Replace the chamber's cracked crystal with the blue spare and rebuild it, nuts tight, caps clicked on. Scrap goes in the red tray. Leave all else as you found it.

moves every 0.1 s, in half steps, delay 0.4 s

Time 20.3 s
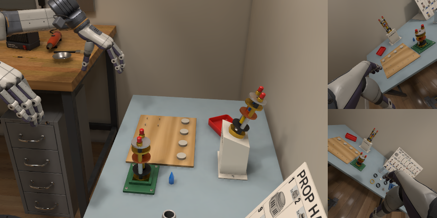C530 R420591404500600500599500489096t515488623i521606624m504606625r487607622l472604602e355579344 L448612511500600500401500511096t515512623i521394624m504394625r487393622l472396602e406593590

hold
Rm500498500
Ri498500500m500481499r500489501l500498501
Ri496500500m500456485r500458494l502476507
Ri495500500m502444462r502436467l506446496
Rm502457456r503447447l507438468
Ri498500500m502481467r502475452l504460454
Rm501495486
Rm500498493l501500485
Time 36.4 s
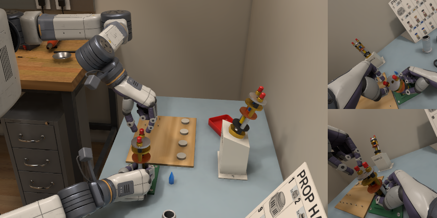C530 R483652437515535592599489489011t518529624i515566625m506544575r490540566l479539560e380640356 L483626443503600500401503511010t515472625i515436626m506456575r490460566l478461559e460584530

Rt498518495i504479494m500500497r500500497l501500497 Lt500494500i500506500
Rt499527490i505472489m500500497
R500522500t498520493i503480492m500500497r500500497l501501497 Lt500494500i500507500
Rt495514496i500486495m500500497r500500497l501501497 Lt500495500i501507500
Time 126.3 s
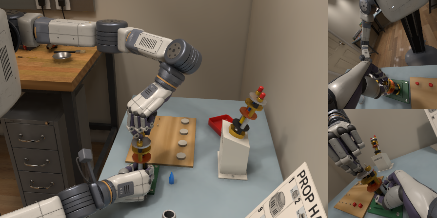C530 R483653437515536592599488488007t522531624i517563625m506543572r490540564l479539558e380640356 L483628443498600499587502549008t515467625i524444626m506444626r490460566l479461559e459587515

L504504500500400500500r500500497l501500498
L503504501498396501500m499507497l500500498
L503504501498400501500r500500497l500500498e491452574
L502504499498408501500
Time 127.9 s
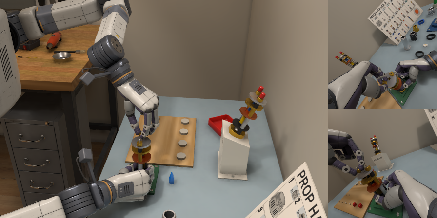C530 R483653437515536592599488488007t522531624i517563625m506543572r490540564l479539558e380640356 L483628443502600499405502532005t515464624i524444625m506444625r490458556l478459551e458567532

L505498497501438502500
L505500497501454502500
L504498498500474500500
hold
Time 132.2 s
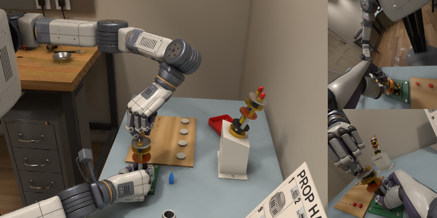C530 R483653437515536592599488488007t522531624i517563625m506543572r490540564l479539558e380640356 L484628443498600498587502549009t515465624i524442626m506442625r490460566l478461560e459587515

L505504502500426500500t502486495i498507497m499506497e510500591
L504504500500410500500t502488496r500500497l501499497
L504504500500400500500i498508497r500500497e497474600
L502502499498398501500l501500498
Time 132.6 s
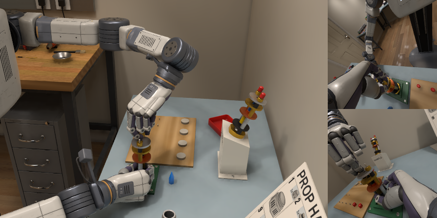C530 R483653437515536592599488488007t522531624i517563625m506543572r490540564l479539558e380639356 L484628443499600499574501567006t515464624i524443625m506442625r490460565l478461559e460587523

L502502499498404501500i499508498r500500497l500500498
L504502498498412501500l500500498e488432538
L504502498498416501500
L504502498498418501500r500499497l500499498
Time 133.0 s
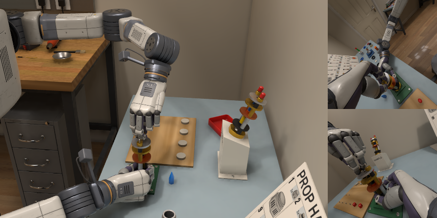C530 R483653437515536592599488488007t522531624i517563625m506543572r490540564l479539558e380640355 L484628444501600499518501598005t515463624i524443625m506443625r490460562l479460556e460583542

L504504498498420501500e496470488
L503504496501418502500e507516478
L504504495501408502500r500499498l500499498e510524463
L504502495500398500500
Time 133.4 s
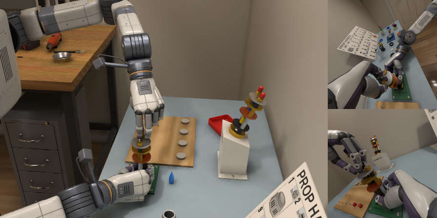C530 R483653437515536592599488488007t522531624i517563625m506543572r490540564l479539558e380640355 L483628444501600499460502592005t515463624i525443626m506443625r490460559l478460554e457569547

L504500495500394500500
L504500495500394500500r500498499e498480407
L505500497500394500500
L505502497502398499500
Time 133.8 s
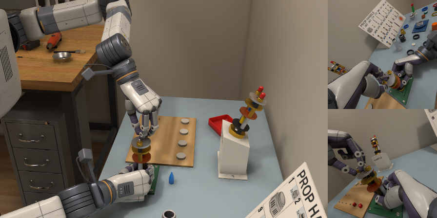C530 R483653437515536592599488488007t522531624i517563625m506543572r490540564l479539558e380639355 L483628443501600499415502552005t515463624i524444626m506443625r490459557l478458551e458570540

L504502495503408501500
L504502495501424502500e492528428
L504502498501442502500
L504502500501458502500
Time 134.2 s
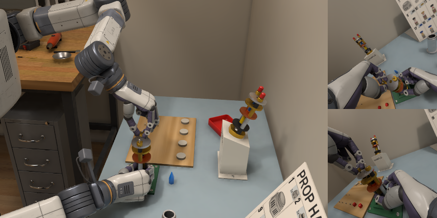C530 R483653437515536592599488488007t522531624i517563625m506543572r490540564l479539558e380639355 L483628443503600500401502484005t515464624i524444626m506444625r490457556l478458551e458568522

L504502498501478502500
hold
hold
L504496500
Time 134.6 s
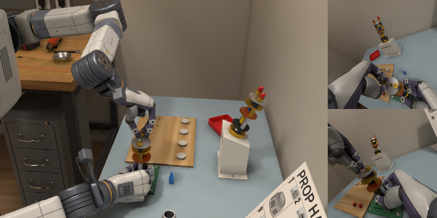C530 R483653437515536592599488488007t522531624i517563625m506543572r490540564l479539558e380640355 L483627443502600501417502445005t515464624i524444626m506444625r490457556l478458551e456572511

L504488498501500502500
L504478500
L504472503501502502500
L504476516501510502500
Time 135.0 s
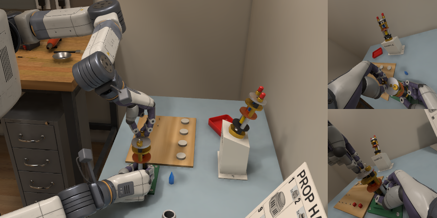C530 R483653437515536592599488488007t522531624i517563625m506543572r490540564l479539558e380640355 L483627443502600501419502442005t515464624i524444626m506444625r490457556l478458551e456573510

L501486533500518500500e506472551
L500502554500528500500e507464575
L498514571500536500500e508472599
L496532585501542502500e509498619
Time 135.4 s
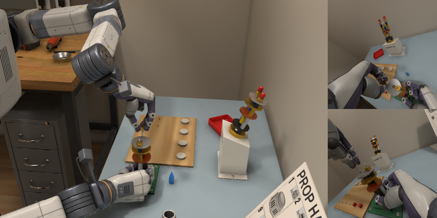C530 R483653437515536592599488488007t522531624i517563625m506543572r490540564l479539558e380640355 L483622444501600501418502444005t515464624i524444626m506444625r490457556l478458551e456570511

L496544594501548502500e504512635
L496558598501550502500e496528641
L494570598501548502500e488546643
L494580586501544502500e481554622
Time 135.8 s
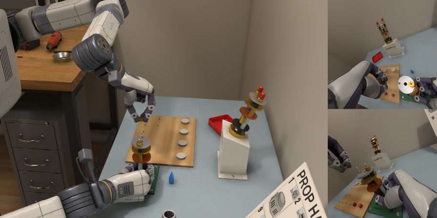C530 R483653437515536592599488488007t522531624i517563625m506543572r490540564l479539558e380639356 L482624457502600501407503464005t515464624i524444626m506444625r490457556l478458551e457565530

L496584572500536500500e477550604
L499580550500526500500e481542568
L500574531498516501500e487540540
L504562516501510502500
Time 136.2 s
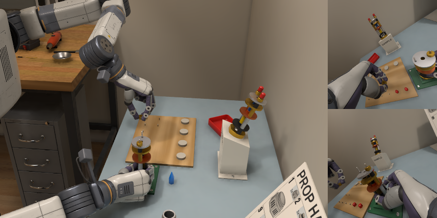C530 R483653437515536592599488488007t522531624i517563625m506543572r490540564l479539558e380639355 L480634474502600501400502493005t515464624i524444626m506444625r490457556l478458551e456570551

L504550507i498508497
L505532502
L504520498
L504510498
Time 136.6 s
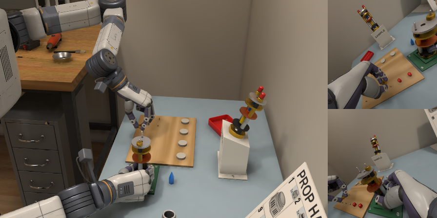C530 R483653437515536592599488488007t522531624i517563625m506543572r490540564l479539558e380639355 L479651484502600500401502511005t515464624i524444626m506444625r490457556l478458551e452581567

L504506498
hold
L504504500
hold
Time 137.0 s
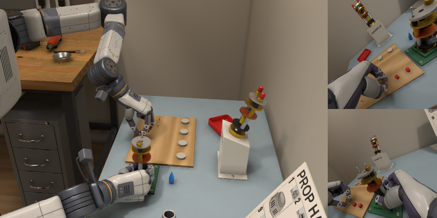C530 R483653437515536592599488488007t522531624i517563625m506543572r490540564l479539558e380639355 L479655484502600501401502511005t515464624i524444626m506444625r490457556l478458551e453584567

hold
L504504498
L504504495
L504506494497500499500
L503508496
L502512499500500500500
L504512500
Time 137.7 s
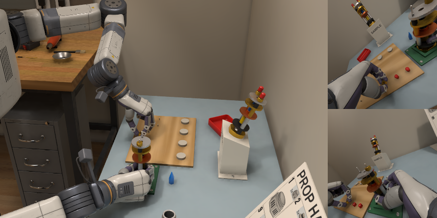C530 R483653437515536592599488488007t522531624i517563625m506543572r490540564l479539558e380639355 L479656484502600501401502511005t515464624i524444626m506444625r490457556l478458551e453584567

L504512500
L504512500
L504510498
hold
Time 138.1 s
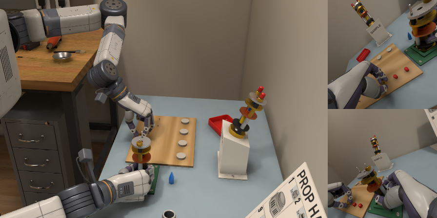C530 R483653437515536592599488488007t522531624i517563625m506543572r490540564l479539558e380639355 L479657484502600500401502511005t515464624i524444626m506444625r490457556l478458551e453585567

hold
hold
Lt501494498i499504498m500502499
Lt500501500i500501500m500501500
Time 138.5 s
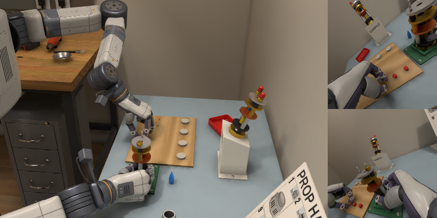C530 R483653437515536592599488488007t522531624i517563625m506543572r490540564l479539558e380639355 L479658484502600500401502511005t515464624i524444626m506444625r490457556l478458551e453586566

Lt500502500i500498500m500498500
Lt500504500i500496500m500496500
Lt500506500i500491500m500492500r500501502l500501501
Lt501506500i499491499m500493500r500503503l500500503
Lt500503500i499495500r500502506l500501503
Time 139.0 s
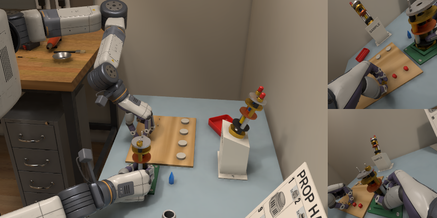C530 R483653437515536592599488488007t522531624i517563625m506543572r490540564l479539558e380639355 L479658484502600500401502511007t515465624i525444626m506443625r490457556l478458551e453586566

Lr500501504l501502506
L504500500r500500503
L504494500r500500502l500500503
L504484500m501500501r500500502l500500502
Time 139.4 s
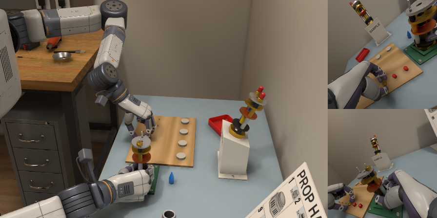C530 R483653437515536592599488488007t522531624i517563625m506543572r490540564l479539558e380639355 L479658483502600500401502511021t515471624i524435625m506436625r490459558l478459553e453586566

L504472498r500500502e498476505
L503458496500504500500r500500502e496466506
L504448491500510500500r500500502l501500501
L504440482501526502500r500500502
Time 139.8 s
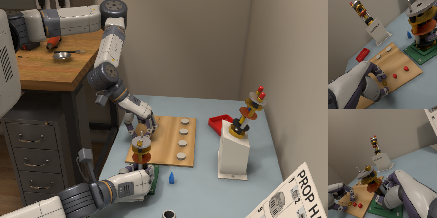C530 R483653437515536592599488488007t522531624i517563625m506543572r490540564l479539558e380639355 L479657484502600500401502511021t515471624i524435625m506435625r490459562l478460558e453585567

L506432468501546502500
L509430455500566500500
L509438446500578500500e488464513
L509446442498586501500e493468499
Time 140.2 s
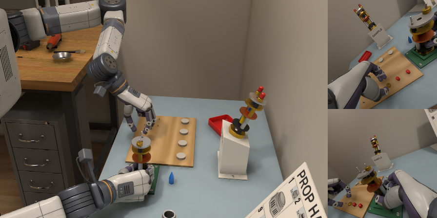C530 R483653437515536592599488488007t522531624i517563625m506543572r490540564l479539558e380639356 L479648483503600500401503516021t515471624i524435625m507435626r490459565l479461559e452579568

L508454440499588503500
L509462439498588501500
L510468441498586501500
L509472439500588500500
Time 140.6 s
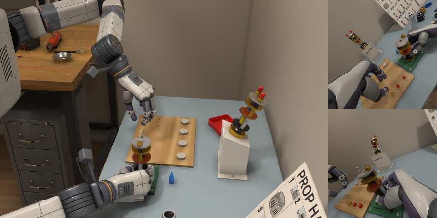C530 R483653437515536592599488488007t522531624i517563625m506543572r490540564l479539558e380639355 L479635474502600500418502558021t515471624i524435625m507435626r490459566l479461559e450571570

L509476439500588500500
L509480437500590500500
L509482439498590501500
L508484440498590501500e524530384
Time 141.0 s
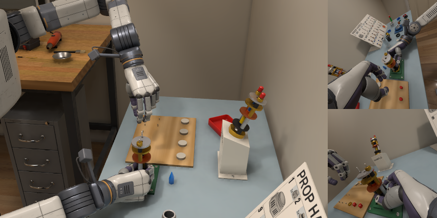C530 R483653437515536592599488488007t522531624i517563625m506543572r490540564l479539558e380639355 L480627462501600498465502594021t515471624i524435625m507435626r490459566l479461559e453573563

L509488439500590500500e515516367
L509494442500584500500e507506355
L509498446500576500500e495502357
L510504457500564500500e482498372
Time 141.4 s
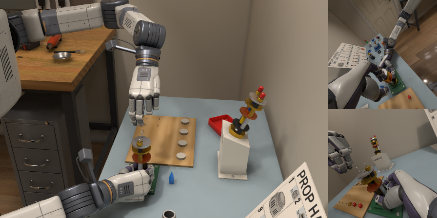C530 R483653437515536592599488488007t522531624i517563625m506543572r490540564l479539558e380639355 L481622450499600498526502597021t515471624i524435625m507435626r490459566l479461559e459581544

L509510464502552499500e475496385
L508516476502536499500
L505522484500524500500
L506526495500512500500
